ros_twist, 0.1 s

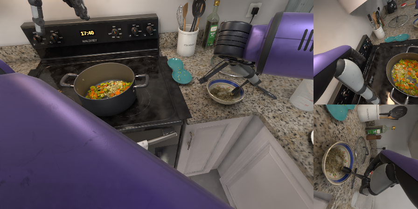R 811 23 127, 38 -62 -69, 86 51 1, 0, tips 29 63 196, 31 99 198, 11 79 109, -17 75 98, -39 73 89. L 462 748 313, 0 0 -100, -100 0 0, 168, tips 26 19 216, 37 -182 218, 7 -183 219, -22 -184 213, -49 -181 180. Camera 121 44 546, 56 40 -73, 57 -82 -1

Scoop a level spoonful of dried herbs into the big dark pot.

right_twist: {linear: {x: -0.037, y: 0.071, z: -0.014}, angular: {x: 0.00, y: 0.00, z: 0.00}}
right_gripper: {position: 0.000}
right_thumb: {thumb_x: 0.000, thumb_y: 0.000, thumb_z: 0.000}
right_index: {index_x: 0.000, index_y: 0.000, index_z: 0.000}
right_middle: {middle_x: 0.000, middle_y: 0.000, middle_z: 0.000}
right_ring: {ring_x: 0.000, ring_y: 0.000, ring_z: 0.000}
right_little: {little_x: 0.000, little_y: 0.000, little_z: 0.000}
left_twist: {linear: {x: 0.000, y: 0.000, z: 0.000}, angular: {x: 0.00, y: 0.00, z: 0.00}}
left_gripper: {position: 0.168}
left_thumb: {thumb_x: 0.000, thumb_y: 0.000, thumb_z: 0.000}
left_index: {index_x: 0.000, index_y: 0.000, index_z: 0.000}
left_middle: {middle_x: 0.000, middle_y: 0.000, middle_z: 0.000}
left_ring: {ring_x: 0.000, ring_y: 0.000, ring_z: 0.000}
left_little: {little_x: 0.000, little_y: 0.000, little_z: 0.000}
